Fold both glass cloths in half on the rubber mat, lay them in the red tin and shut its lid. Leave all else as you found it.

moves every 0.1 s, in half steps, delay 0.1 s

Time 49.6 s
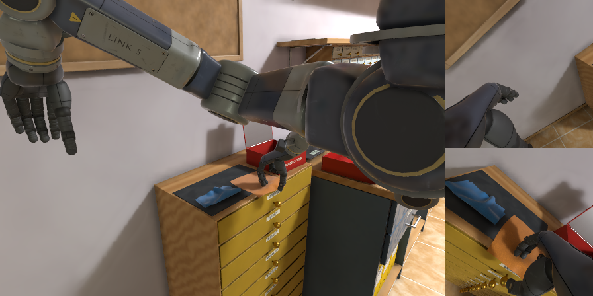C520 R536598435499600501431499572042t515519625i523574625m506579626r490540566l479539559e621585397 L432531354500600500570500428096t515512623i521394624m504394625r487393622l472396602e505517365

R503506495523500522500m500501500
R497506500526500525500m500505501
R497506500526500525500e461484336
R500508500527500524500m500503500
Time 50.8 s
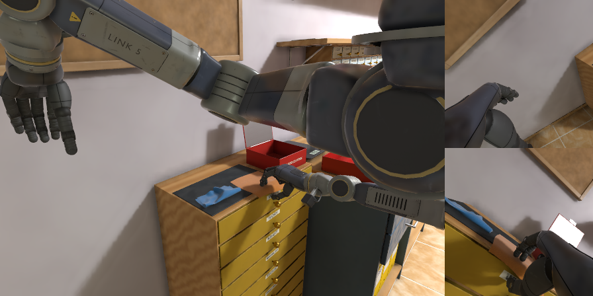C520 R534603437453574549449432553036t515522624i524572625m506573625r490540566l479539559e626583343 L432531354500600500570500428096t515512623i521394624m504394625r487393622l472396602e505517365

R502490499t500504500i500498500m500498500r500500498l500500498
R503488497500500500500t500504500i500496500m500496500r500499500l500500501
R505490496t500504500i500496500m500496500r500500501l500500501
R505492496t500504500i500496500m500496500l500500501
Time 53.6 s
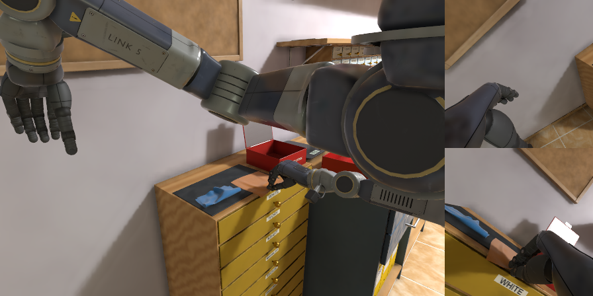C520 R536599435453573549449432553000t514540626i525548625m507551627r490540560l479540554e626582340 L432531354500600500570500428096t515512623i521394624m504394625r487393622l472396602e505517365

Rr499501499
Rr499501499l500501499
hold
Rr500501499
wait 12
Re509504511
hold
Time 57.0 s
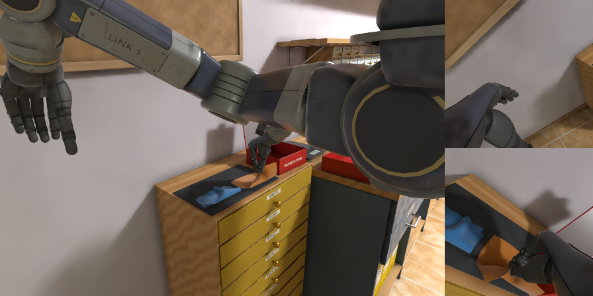C520 R526589448503600497438504578000t515540626i525548625m507551627r490542557l478541552e608576415 L432531354500600500570500428096t515512623i521394624m504394625r487393622l472396602e505517365

R477508529472500479500
R477514529472500479500
R479516528474500480500
R482518525478500482500
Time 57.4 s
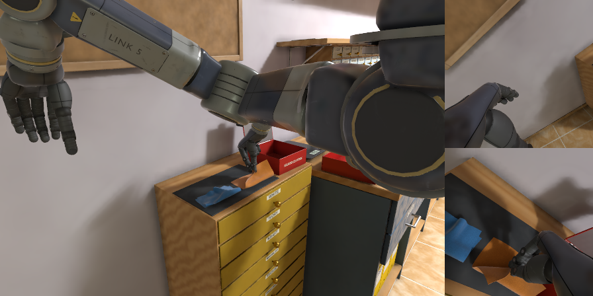C520 R521591453517596479440527576000t515540626i525548625m507551627r490542557l478541552e599568423 L432531354500600500570500428096t515512623i521394624m504394625r487393622l472396602e505517365

R484522521480500485500
R485524520481500487500
R487518516485500489500t501512497i498497499m499493497
Rt501505498i499503500m499500497r500499502l501499502
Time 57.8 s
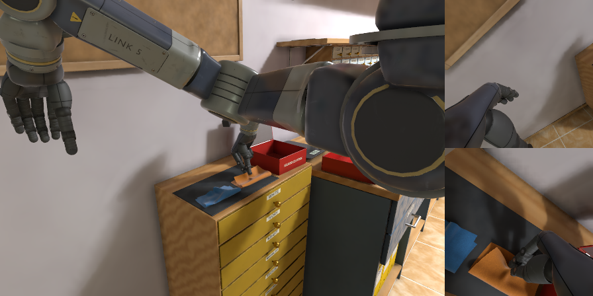C520 R518596457528589464445546570000t515540626i525548625m507551627r490542557l478541552e589558427 L432531354500600500570500428096t515512623i521394624m504394625r487393622l472396602e505517365

R501500502t501495499i501512502m499507498r500498507l501498505
Rt501491498i500512501m500510498r500499505l500499504
R503500497500500500500t501490499i500515501m500509500
Rt500494499r500500502l500500502
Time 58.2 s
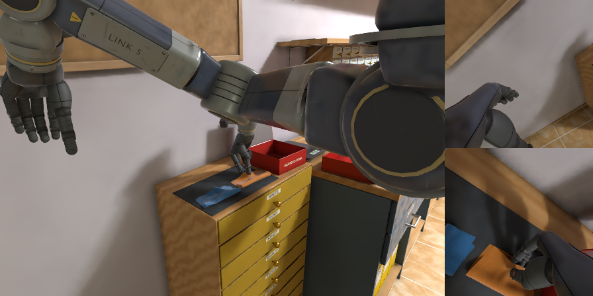C520 R518597458530588463445548569011t515534624i524559627m506561625r490541563l478540557e587556428 L432531354500600500570500428096t515512623i521394624m504394625r487393622l472396602e505517365

Rt500498500i500503499m500501500
Ri500501499r500500502l500500502
R498490501505500503500t500494500i500508499m500506500r500500502
R494472505515500511500t500485500i500516499m500515500
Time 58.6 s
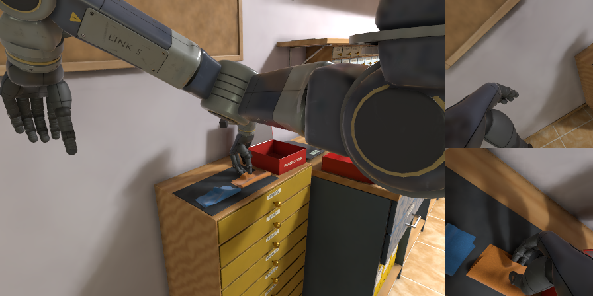C520 R517596458530588463445548569016t515531624i524562625m506562625r490541565l478539559e587556428 L432531354500600500570500428096t515512623i521394624m504394625r487393622l472396602e505517365

R492458496522500518500i500514500l501500501
R498454473526500520500e535528495
R505462452528500521500i500502501
R507480448528500521500
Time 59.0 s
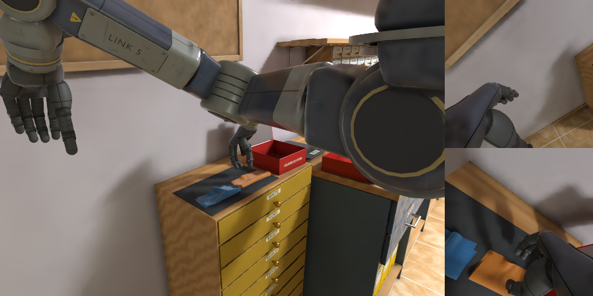C520 R516588455517596479440527576045t515517624i524578625m506577625r490541566l479539560e592560427 L432531354500600500570500428096t515512623i521394624m504394625r487393622l472396602e505517365

R505498449525500521500
R505508452524500519500
R504510461520500515500
hold
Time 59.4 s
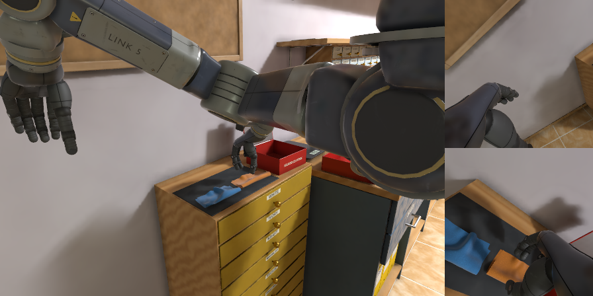C520 R516588445502600498438503578046t515516624i524578626m506577625r490541566l479539560e600571420 L432531354500600500570500428096t515512623i521394624m504394625r487393622l472396602e505517365

hold
hold
hold
hold
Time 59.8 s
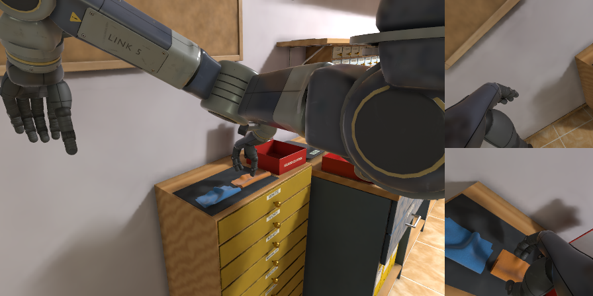C520 R516589444500600500438500578046t515516624i524578626m506577625r490541566l479539560e602573417 L432531354500600500570500428096t515512623i521394624m504394625r487393622l472396602e505517365

R502498496
hold
hold
hold
R502518499
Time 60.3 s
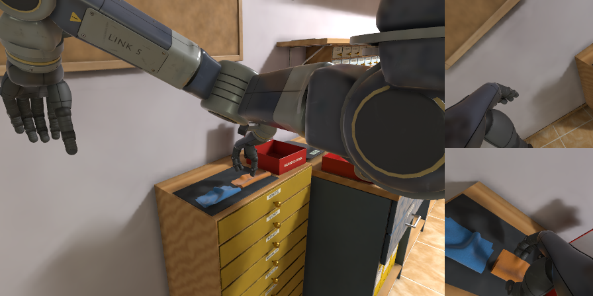C520 R516589444500600500438500578046t515516624i524578626m506577625r490541566l479539560e602573417 L432531354500600500570500428096t515512623i521394624m504394625r487393622l472396602e505517365

R503534497
R503538497500498500500
R502534499
R502526499
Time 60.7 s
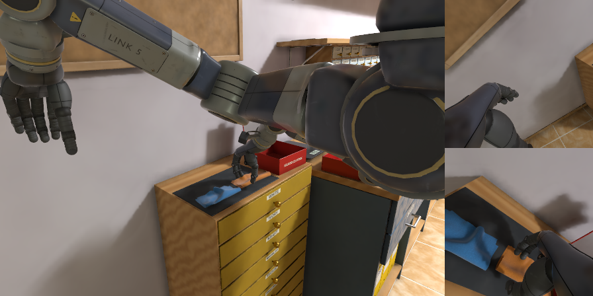C520 R516596444501600500437500578046t515516624i524578626m506577625r490541566l479539560e604576414 L432531354500600500570500428096t515512623i521394624m504394625r487393622l472396602e505517365

R502518499t500501500i500499500
R501508502t500506500i500497500m500498500r500500499l500500499
R500506503500500500500t500504500i500496500m500497500r500499500l500499500
R498504504i500498500m500499500
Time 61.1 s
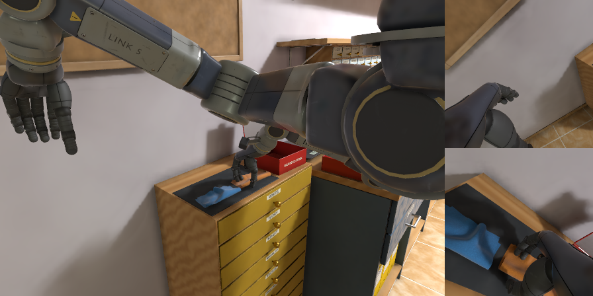C520 R516598444500600501437499578041t515520624i524576626m506576625r490540566l479539559e605577413 L432531354500600500570500428096t515512623i521394624m504394625r487393622l472396602e505517365

R498504504t500506499i500495499m500496499r500500498l500500499
R498504504t501511498i500494499m500494499r500500497l501500497
R500504503t501512498i499494499m500494499r500500497
R498504501t501510498i499494499m500495499r500500497l501501497
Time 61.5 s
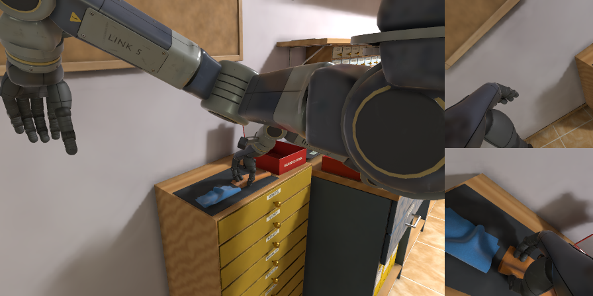C520 R515598446500600501437499578025t516530623i524570625m506569624r490540563l479539557e604576414 L432531354500600500570500428096t515512623i521394624m504394625r487393622l472396602e505517365

R498504501t500506499i499494499m500496499r500500497l501500497
R500502503t500504500m500496500r500500497l500500498
R500502503t500503500i500496500r500500497l500500498
R500500503t500503499i500496500m500497500r500501497l500501498
